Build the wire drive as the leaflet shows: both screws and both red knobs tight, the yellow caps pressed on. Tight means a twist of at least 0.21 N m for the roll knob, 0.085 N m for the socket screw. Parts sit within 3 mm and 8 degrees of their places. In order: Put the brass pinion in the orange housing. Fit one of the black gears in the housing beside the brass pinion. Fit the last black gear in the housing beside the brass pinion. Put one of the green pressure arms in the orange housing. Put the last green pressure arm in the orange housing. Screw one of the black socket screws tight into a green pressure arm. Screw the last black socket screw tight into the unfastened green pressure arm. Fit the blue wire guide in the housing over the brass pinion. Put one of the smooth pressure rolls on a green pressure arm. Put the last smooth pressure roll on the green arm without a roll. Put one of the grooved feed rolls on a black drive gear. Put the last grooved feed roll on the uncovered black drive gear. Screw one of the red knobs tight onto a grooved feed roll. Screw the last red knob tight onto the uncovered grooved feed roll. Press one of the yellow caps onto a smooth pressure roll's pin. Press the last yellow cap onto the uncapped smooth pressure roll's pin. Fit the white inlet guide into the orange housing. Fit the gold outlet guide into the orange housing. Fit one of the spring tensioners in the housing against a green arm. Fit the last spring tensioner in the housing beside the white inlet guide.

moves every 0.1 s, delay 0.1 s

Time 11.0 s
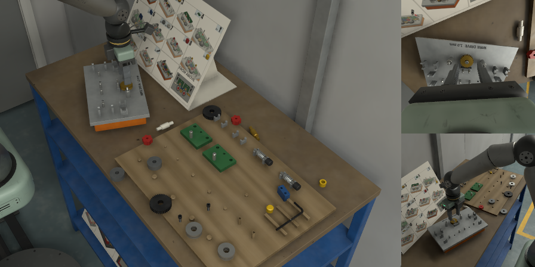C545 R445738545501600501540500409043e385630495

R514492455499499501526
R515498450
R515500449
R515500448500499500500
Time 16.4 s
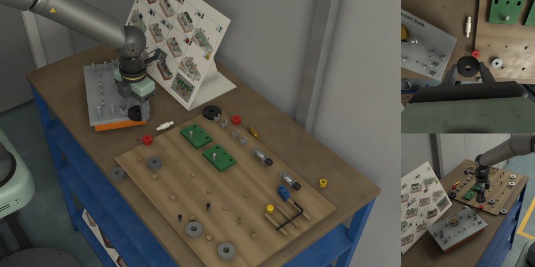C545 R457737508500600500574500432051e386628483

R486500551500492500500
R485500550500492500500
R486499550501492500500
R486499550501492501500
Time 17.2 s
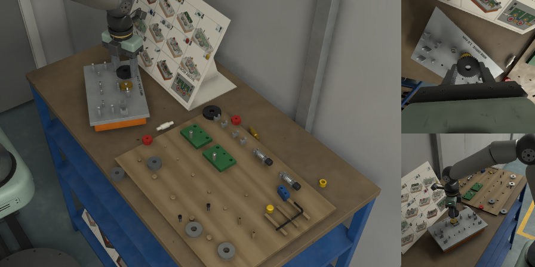C545 R444737552499600500588500452051e389633498

R495509517
R498507507500499500500
hold
hold
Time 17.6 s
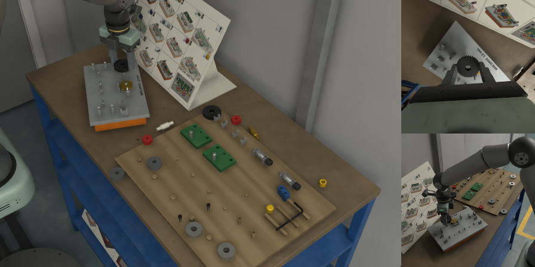C545 R442740559499600500589501455051e391635501

hold
R500500499
R500503499
R500504500
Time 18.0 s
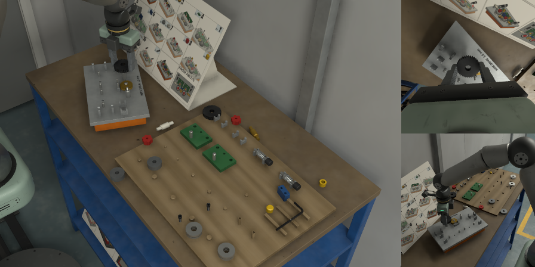C545 R442740559499600500589501455051e391635501

R500505500
R500505500
R500505500
R500504500
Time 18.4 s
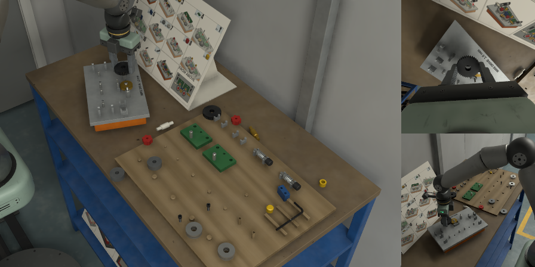C545 R442743559499600500589501455051e392635502

R500504500
R500505500
R500505500
R500504500
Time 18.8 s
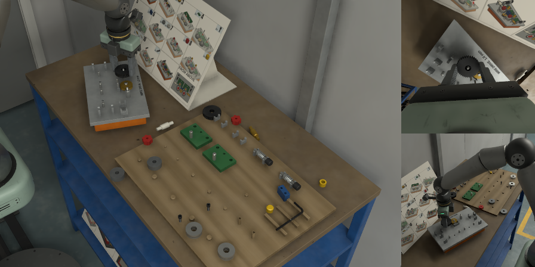C545 R442745559499600500589501455051e392636503

R500504500
R500505500
R500505500
R500505500
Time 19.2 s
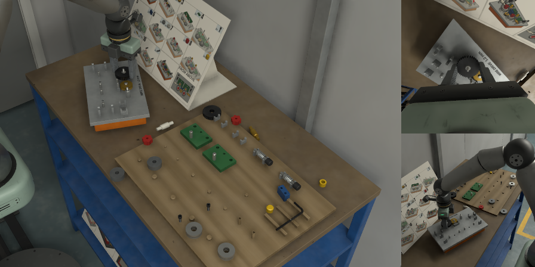C545 R442748559499600500589501455051e393637504

R500505500
R500505500
R500504500
R500503500
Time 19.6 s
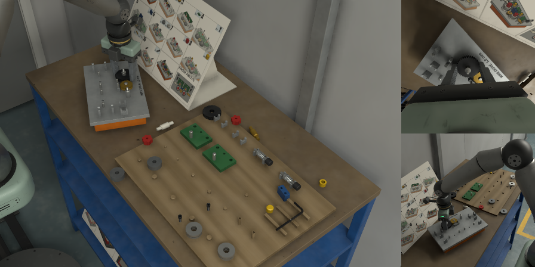C545 R442750559499600500589501455051e394637505

hold
hold
hold
R500500500500500500510
hold
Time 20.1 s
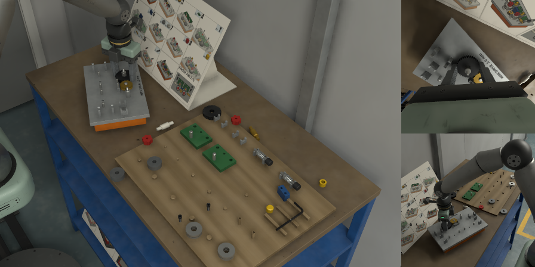C545 R442750559499600500589501455051e394637505

hold
hold
R500494500
R500484500
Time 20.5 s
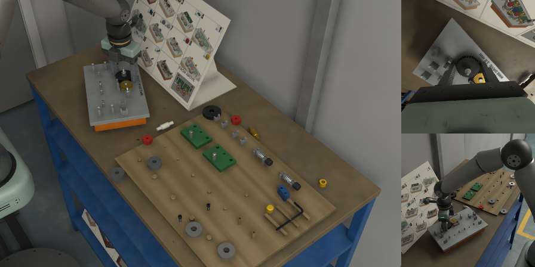C545 R442750559499600500589501455061e394637505

R503474497500498500500
R511468492500496500500
R521473484500493500500
R531484477500489500500
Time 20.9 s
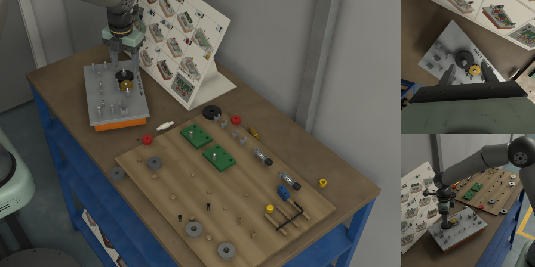C545 R447738555499600500592501461061e392634499

R539494472500486500508
R543499469500485500500
R545500469500484500500
R546500472500484499500
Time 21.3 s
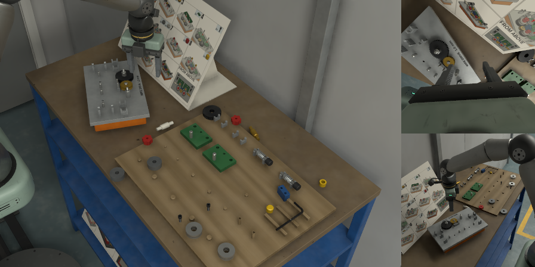C545 R466736542499600500598501482069e400637495

R547501476500484499500e525513498
R549501480500484500500
R551503484500484500500
R552508486500485499500
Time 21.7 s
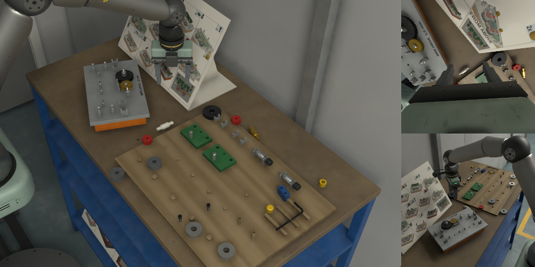C545 R487736533499600500600501507069e413644494

R549514489500486499500
R545518490500486499500
R536519491500489499500
R523518494500494500500
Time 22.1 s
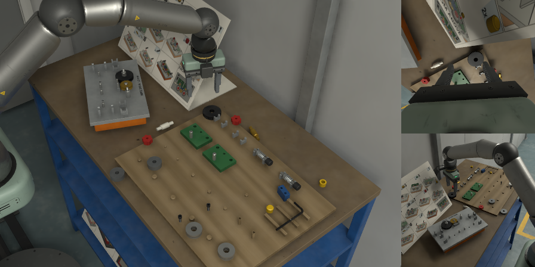C545 R507743529500600500596500527069e428658494

R511513498500497500500
R504506500
hold
R500500501500500499500
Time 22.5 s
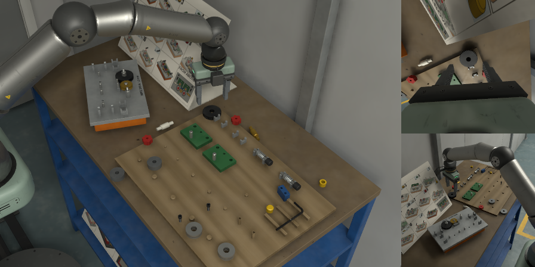C545 R510747528500600500596500529069e431661494

R500500500
hold
R500505500
R501515500
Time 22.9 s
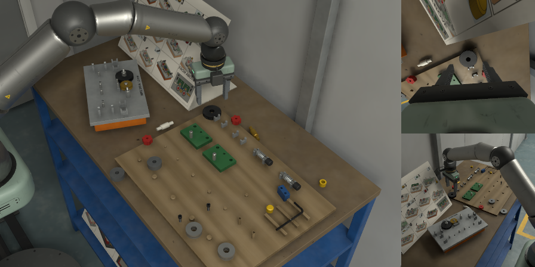C545 R510748528500600500596500530069e431661494

R501521499
R501522499
R501519500
R501517500
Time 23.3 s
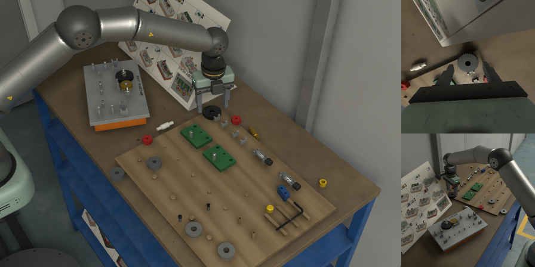C545 R510757528500600500596500529069e433665495

R500512500
R500505500
hold
hold
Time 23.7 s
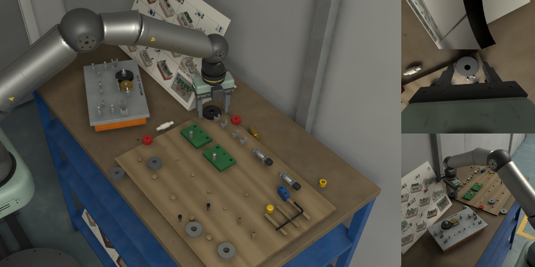C545 R510760528500600500596500529069e434666495

R499500500500500500474
hold
R500500500
hold
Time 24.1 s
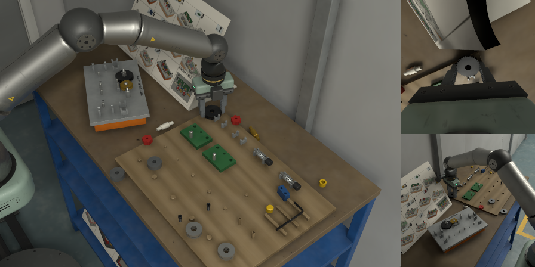C545 R510760528500600500596500529052e434666495

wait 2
R500488500
R500476500
R497464501
R492459501500501500500
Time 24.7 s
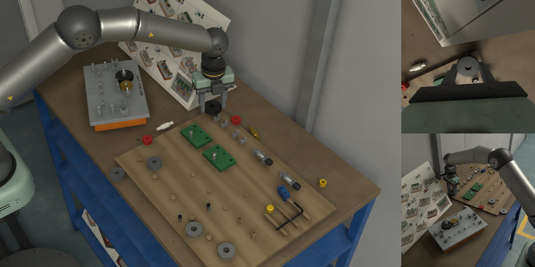C545 R510753528500600500596500529052e432664494

R482460503500504500500
R471466504500506500500
R460474506500508500500
R452479507500509501500
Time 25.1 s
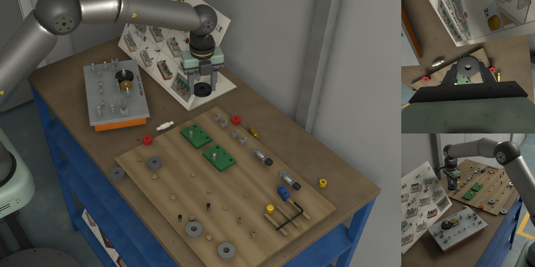C545 R498736530501600500598499521052e420649493

R449480508500509501500
R449480507500509500500
R447485507500510500500
R446492508500511501500
